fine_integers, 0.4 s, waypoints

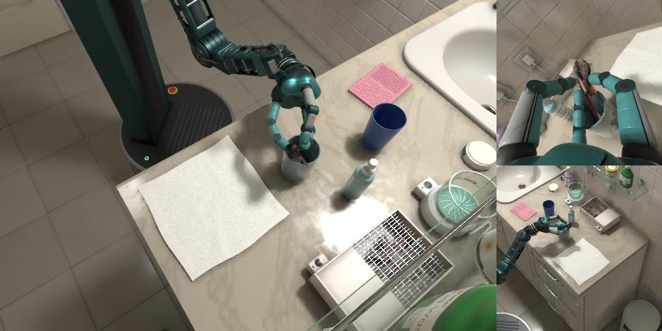R 496 -450 128, 21 -96 -17, -38 8 -92, 22, tips 0 -15 150, 23 13 153, -14 8 150. Camera 448 -810 670, -7 47 -88, 98 18 2
49624,-44979,12762,6604,-22291,19618,2167,0,-1514,14969,2281,1317,15323,-1379,796,15025

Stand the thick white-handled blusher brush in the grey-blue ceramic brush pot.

49322,-43526,13358,6601,-22276,19630,3431,0,-2479,15177,2235,1327,15302,-2182,1235,15214
